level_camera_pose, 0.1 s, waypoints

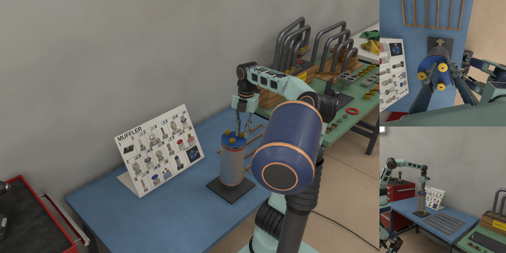R 219 832 1171, 1 100 1, 89 0 -45, 23. Base. Camera 1144, 0 57 82, 100 0 0
R555708543501600501589500455023 B500500500

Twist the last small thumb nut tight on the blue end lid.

R554708543500600501522501403013
